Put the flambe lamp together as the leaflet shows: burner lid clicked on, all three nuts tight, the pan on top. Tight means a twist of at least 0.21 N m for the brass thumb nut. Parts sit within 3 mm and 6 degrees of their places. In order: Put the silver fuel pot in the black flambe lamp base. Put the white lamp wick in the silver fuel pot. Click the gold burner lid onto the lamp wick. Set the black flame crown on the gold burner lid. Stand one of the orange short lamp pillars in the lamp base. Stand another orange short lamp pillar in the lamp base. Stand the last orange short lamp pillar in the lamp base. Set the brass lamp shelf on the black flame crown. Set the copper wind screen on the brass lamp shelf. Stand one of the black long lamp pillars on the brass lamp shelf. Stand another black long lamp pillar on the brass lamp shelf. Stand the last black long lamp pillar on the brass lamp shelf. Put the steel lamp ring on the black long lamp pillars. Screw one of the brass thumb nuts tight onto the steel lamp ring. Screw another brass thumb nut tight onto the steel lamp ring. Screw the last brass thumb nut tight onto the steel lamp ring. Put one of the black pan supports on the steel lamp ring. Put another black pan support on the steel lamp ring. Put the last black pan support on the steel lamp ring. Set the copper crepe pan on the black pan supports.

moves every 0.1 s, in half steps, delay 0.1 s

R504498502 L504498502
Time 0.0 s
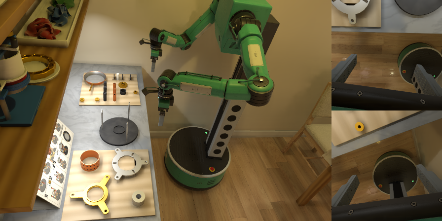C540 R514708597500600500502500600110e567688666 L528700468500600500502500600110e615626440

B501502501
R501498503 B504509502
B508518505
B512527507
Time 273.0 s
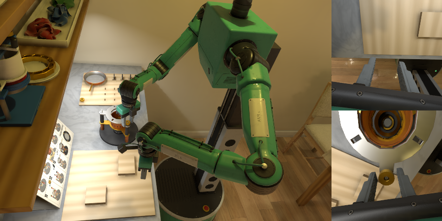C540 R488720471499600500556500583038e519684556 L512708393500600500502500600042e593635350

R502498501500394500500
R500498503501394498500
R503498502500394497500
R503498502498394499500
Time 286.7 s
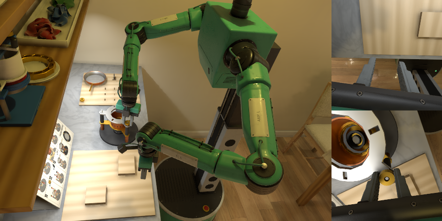C540 R488720471500600501597500478027e487639560 L512708393500600500502500600042e593635350

R502498504500570500500
R502498504500588500500
R502498504500600500500
R502498504500606500500
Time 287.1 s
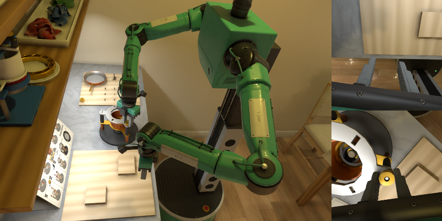C540 R488720470500600501570500429027e488643561 L512708392500600500502500600042e593635350

R502498504500608500500
R501498506500608500500e510524503
R501498506500608500500
R501498506500606500500
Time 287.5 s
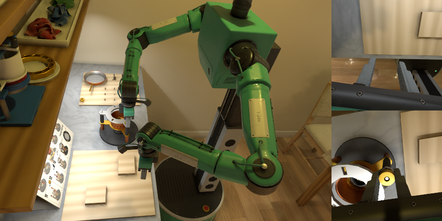C540 R488720470501600500496500400027e491649562 L512708392500600500502500600042e593635350

R501498506500606500500
R501498506500608500500
R500498507500608500500
R500498507502606501500
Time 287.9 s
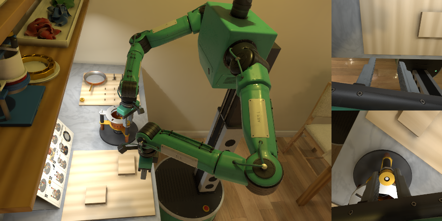C540 R488720470501600499419500442027e495657564 L512708392500600500502500600042e593635350

R502498507502606501500e518528496
R502498507500608500500
R502498507500608500500
R501498506501606498500
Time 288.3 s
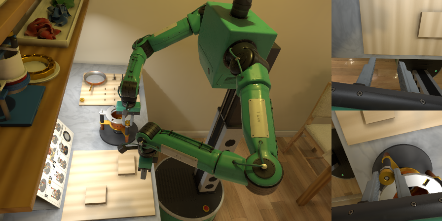C540 R488720470500600499400500509027e499664564 L512708392500600500502500600042e593635350

R500498503500606500505
R500498503500608500500
R500498503500608500500e528532489
R500498503500606500500
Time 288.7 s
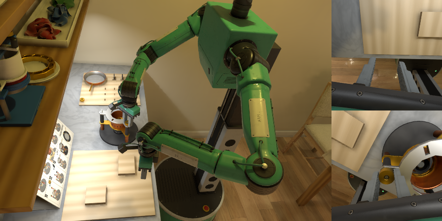C540 R488720470500600500447500585027e506672562 L513708392500600500502500600042e593635350

R500496503500606500500
R499496504500608500500
R499496504500608500500
R499496504500606500500e538530479
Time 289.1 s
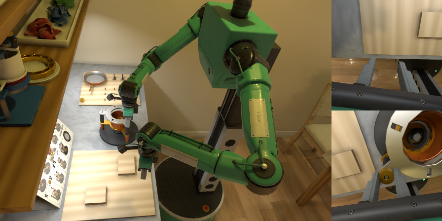C540 R488720470500600500515500599027e515680559 L513708392500600500502500600042e593635350

R499496504500606500500
R499496504502608501500
R501496506502608501500e544526471
R501496506500606500500
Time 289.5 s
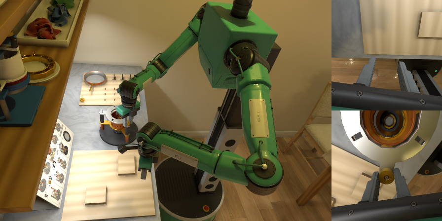C540 R488720470500600500582500557027e525687553 L512708392500600500502500600042e593635350

R502496507500604500500
R502496507502594501500
R502496507502580501500e534512471
R504496508500558500500
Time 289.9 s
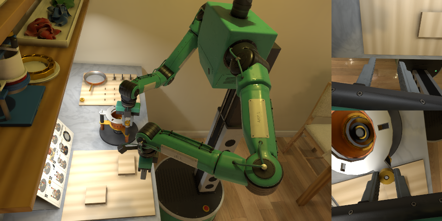C540 R488720470500600500599500487027e535692547 L512708392500600500502500600042e593635350

R504496508500536500500
R504496508500518500500
hold
hold
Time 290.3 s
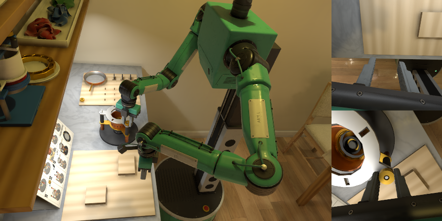C540 R488720470500600499593500463027e538693545 L512709392500600500502500600042e593635350

R504496508503498500514
R504496508503498500511
hold
hold
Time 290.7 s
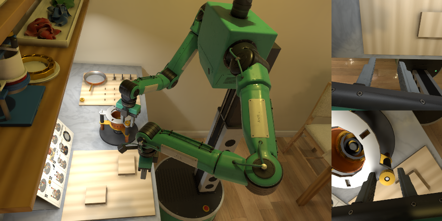C540 R488720471500600501593500463038e537692545 L512708393500600500502500600042e593635350

R501500498500498500500
R501500498500488500500
R502498501500474500500
R500496503500452500500e469488519
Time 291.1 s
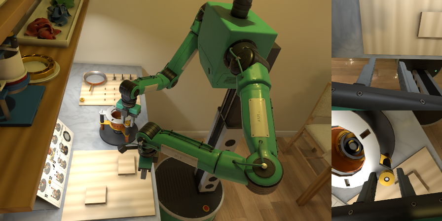C540 R488720471500600501595500470038e536692546 L512709392500600500502500600042e593635350

R502498501498430499500
R500498503498410499500
R502498504500398500500e449474532
R502498501500394500500
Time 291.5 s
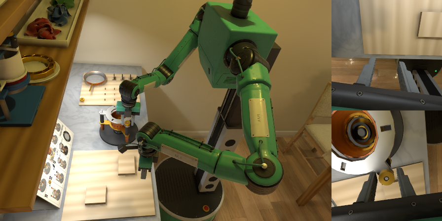C540 R488720471500600501593500536038e526688552 L512708393500600500502500600042e593635350

R502498501498394499500
R502498501498394499500e449468525
R502498501500394500500
R502496501498394499500
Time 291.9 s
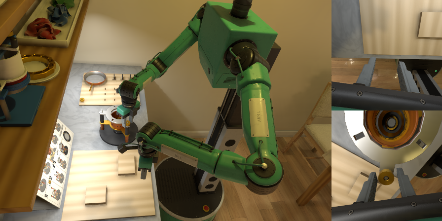C540 R488720470499600501547500588038e516681558 L513708393500600500502500600042e593635350

R502496504498392499500
R502496504500392500500e456458515
R503498502500394500500
R502498501500394500500
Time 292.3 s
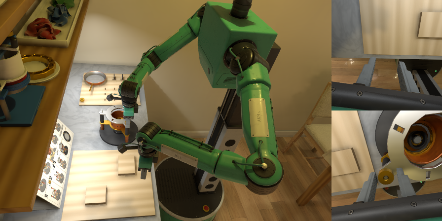C540 R488720470499600500468500595038e507673562 L512708393500600500502500600042e593635350

R500498503501394498500
R500498503501394498500
R503498502498394499500
R503498502498392499500e469460502
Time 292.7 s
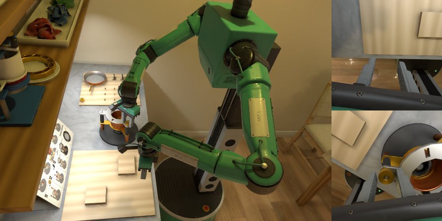C540 R488720470500600500409500542038e501665563 L512708393500600500502500600042e593635350

R502496504500392500500
R500496503500394500500
R502498501500394500500
R502498501500394500500
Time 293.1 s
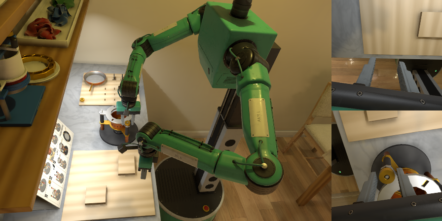C540 R488720470500600500407500463038e495657563 L512708393500600500502500600042e593635350

R503498502500392500500
R503498502500392500500
R502498501498394499500e483464493
R500498503498394499500
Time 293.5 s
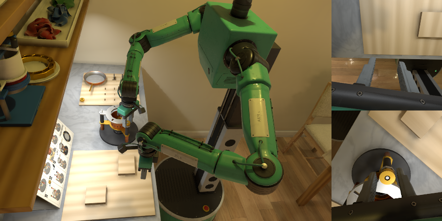C540 R488720470501600500473500404038e491650562 L512708393500600500502500600042e593635350

R502498504500392500500
R502498504500392500500
R503496502500394500500
R502498501500394500500
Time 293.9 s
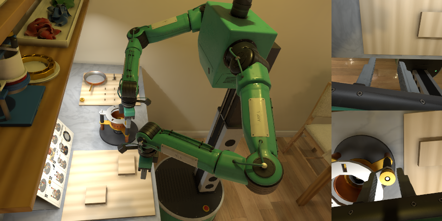C540 R488720471501600501543500410038e488644561 L512708393500600500502500600042e593635350

R500498503500396500500
R500498503498406499500e490474493
R503498502498418499500
R502498501500442500500
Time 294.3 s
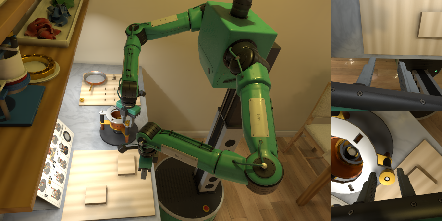C540 R488720471500600501593500462038e486638560 L512708393500600500502500600042e593635350

R502498501500464500500
R502496501500482500500
hold
hold
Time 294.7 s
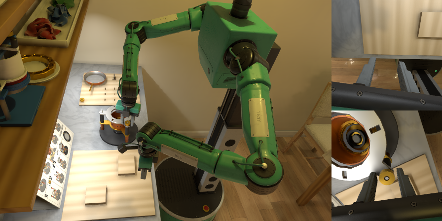C540 R488720470500600501599500486038e486637559 L512708393500600500502500600042e593635350

R502500504497502500497
R502500504497500500508
R503498502500500500497
hold
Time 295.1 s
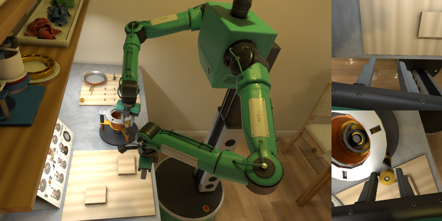C540 R488720471500600500599500486032e486637560 L512708393500600500502500600042e593635350

R502498501500500500497
hold
R502498504500500500497
hold
hold
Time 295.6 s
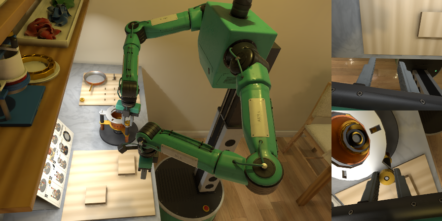C540 R488720470500600500599500486028e486637559 L512708392500600500502500600042e593635350

hold
R502498504500512500500
R502498504500526500500
R502498504500546500500
R502498504500566500500
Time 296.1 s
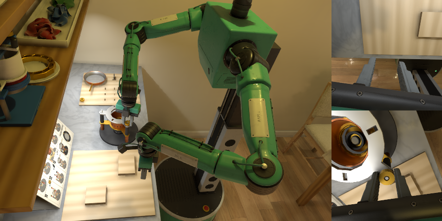C540 R488720470500600500596500472028e486639560 L512708392500600500502500600042e593635350

R502498504500584500500
R503498502500598500500e507520500
R502498504500604500500
R502498504500604500500
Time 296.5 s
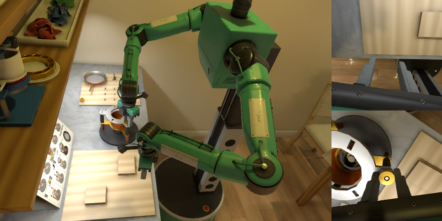C540 R488720470501600500558500419028e488643561 L512708393500600500502500600042e593635350

R502498504500604500500
R502498504500604500500
R502498504500604500500
R502498504500604500500e513524500
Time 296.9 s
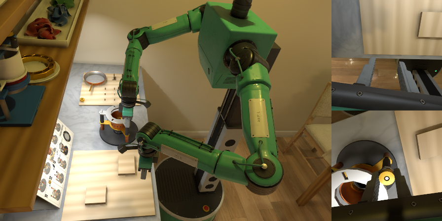C540 R488720470500600500474500403028e491650563 L512708392500600500502500600042e593635350

R502498504500604500500
R502498504500604500500
R504498505500604500500
R504498505500604500500
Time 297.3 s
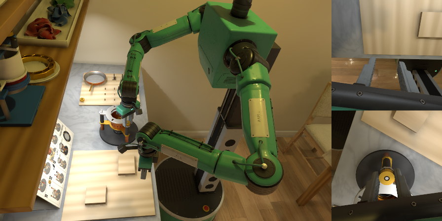C540 R488720470500600499418500442028e495656564 L512708392500600500502500600042e593635350

R504498505501604498500
R504498505501604498500
R502498504500604500500e521530495
R502498504500602500500
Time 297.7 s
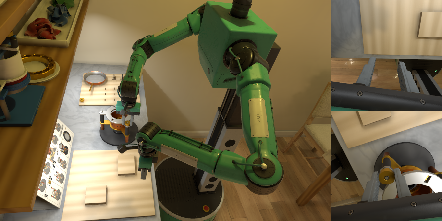C540 R488720470500600500402500518028e499664563 L512708393500600500502500600042e593635350

R503498502500602500500
R502498501500604500500
R500498503500604500500
R500498503500604500500e530532487
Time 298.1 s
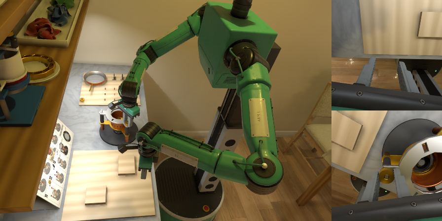C540 R488720470500600500443500582027e506672562 L513708393500600500502500600042e593635350

R499498504500604500500
R499498504500604500500
R499498504500602500500
R501498506499600502500e536528482
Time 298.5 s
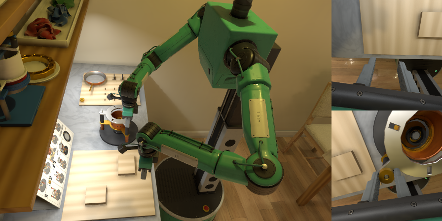C540 R488720470500600500527500596027e514680559 L513708392500600500502500600042e593635350

R501498506499588502500
R501498506500574500500
R501498506500566500500
R501500506502564501500
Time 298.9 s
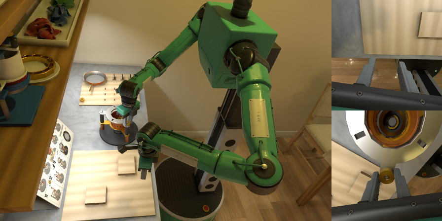C540 R488720470500600500573500569027e521685555 L512708392500600500502500600042e593635350

R502500504502562501500
R504500505500558500500e520512483
R502500504500546500500
R502500504500530500500
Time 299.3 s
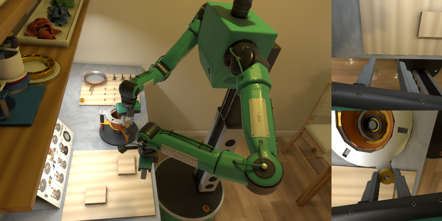C540 R488720470500600500595500530027e527688552 L512709392500600500502500600042e593635350

R502498504500514500500
hold
hold
R502498504500500500494
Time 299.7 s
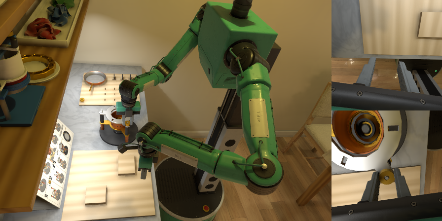C540 R488720470500600500598500520027e528689552 L512708392500600500502500600042e593635350

hold
R502498504500502500500
R502500504500506500500
R502500504500512500500
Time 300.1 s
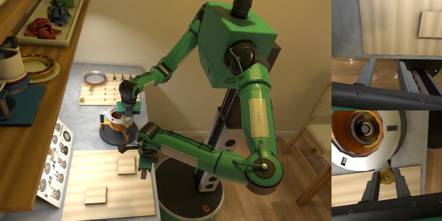C540 R488720470500600500599500517027e528689551 L513708392500600500502500600042e593635350

R502500504500518500500
R502500504500522500500
R502498504500524500500
R503498502500526500500
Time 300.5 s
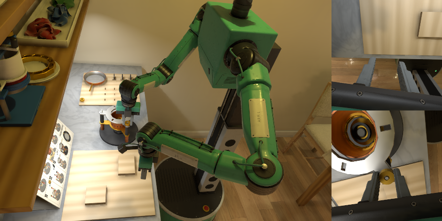C540 R488720470500600500600500501027e531690550 L513708392500600500502500600042e593635350

R503498502500526500500
R503498502500522500500
R503500502500520500500
R503500502500516500500
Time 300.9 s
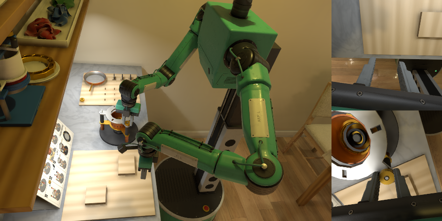C540 R488720470500600500599500483027e534691547 L512708393500600500502500600042e593635350

R503500502500510500500e496498495
hold
R503500502500502500500
hold
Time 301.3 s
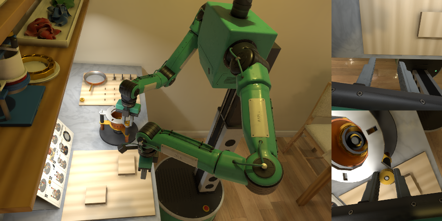C540 R488720470500600500598500479027e534691547 L512708393500600500502500600042e593635350

hold
R503500502500500500514
R503500502500500500512
hold
hold
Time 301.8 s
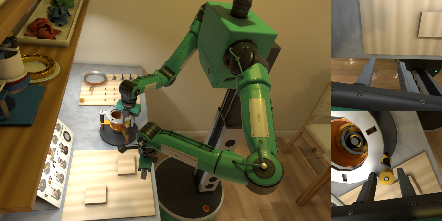C540 R488720470500600500598500479039e534691547 L512708393500600500502500600042e593635350

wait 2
R500496503500488500500
R500496503500474500500
R500498503500454500500
R502498501500432500500
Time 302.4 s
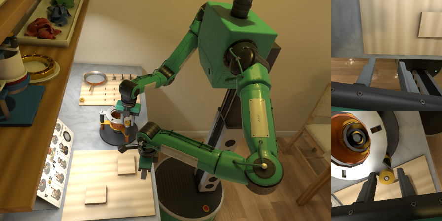C540 R488720470500600501600500506039e531690549 L512708393500600500502500600042e593635350

R503498502500414500500e453476527
R502498504500402500500
R500498503498396499500
R502498501498396499500
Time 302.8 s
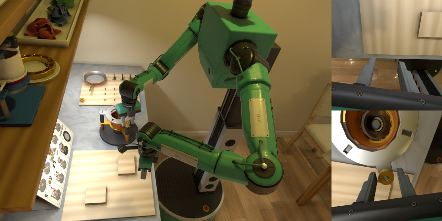C540 R488720470500600501570500572039e521685555 L512708393500600500502500600042e593635350

R502498504500396500500e451464523
R503496502500396500500
R500496503498396499500
R500498503498396499500
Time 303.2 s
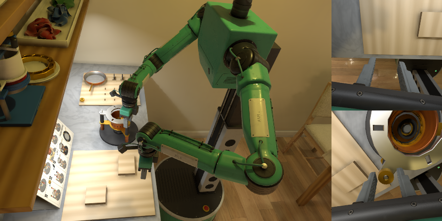C540 R488720471499600500497500600039e511677560 L512708393500600500502500600042e593635350

R500498503500396500500
R503498502500396500500e461458506
R503498502500396500500
R502498501500394500500
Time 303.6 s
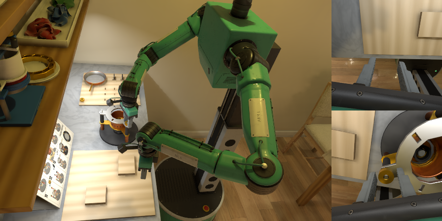C540 R488720471499600500434500575039e504669563 L512708393500600500502500600042e593635350

R503498502501394498500
R503498502501396498500
R502498501500396500500
R500498503500396500500
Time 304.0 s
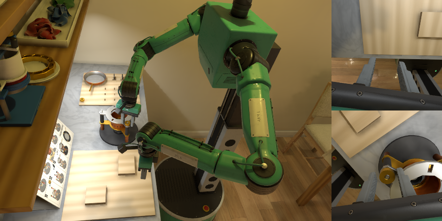C540 R488720470500600500400500495039e498662563 L512708393500600500502500600042e593635350

R502498504498396499500e474460498
R502498504498398499500
R502498501500408500500
R502498501500422500500
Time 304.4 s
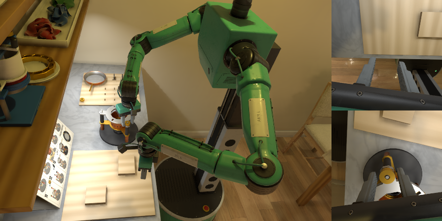C540 R488720471500600500424500435039e493654563 L512708393500600500502500600042e593635350

R502496501500444500500
R503498502500466500500
R503498502500484500500
hold
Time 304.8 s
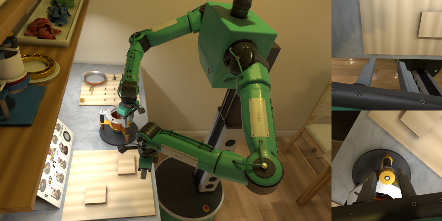C540 R488720470501600500446500416039e492652563 L512708393500600500502500600042e593635350

hold
R502498501499500502494
hold
R502498504500500500494
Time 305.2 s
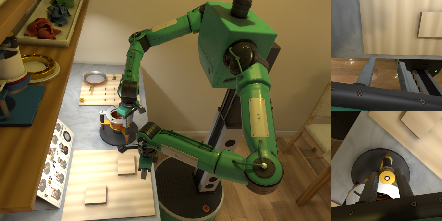C540 R488720470500600500447500415033e492652563 L512708393500600500502500600042e593635350

hold
R502498504500500500494
hold
R502498504500500500494
hold
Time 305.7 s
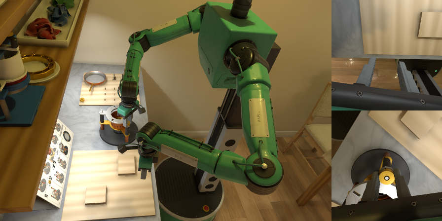C540 R488720470500600500447500415027e492652563 L512708392500600500502500600042e593635350

hold
R502498504500506500500
R502498504500512500500
R502498504500520500500
R502498504500526500500
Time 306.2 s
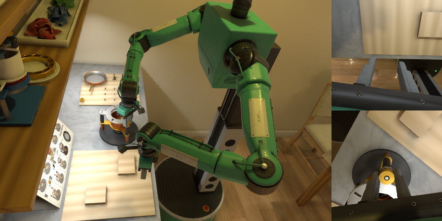C540 R488720470500600500440500420027e492652563 L512708393500600500502500600042e593635350

R502498504500534500500
R502498504500538500500
R502498504500540500500
R502498504500540500500
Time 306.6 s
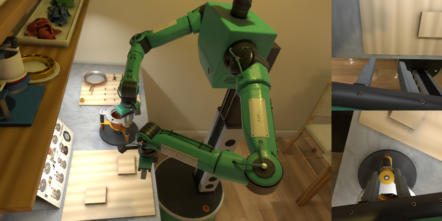C540 R488720470500600500421500438027e494655563 L512708393500600500502500600042e593635350

R504498505500538500500
R504498505500532500500
R505498504500524500500
R503498502500516500500e499498494
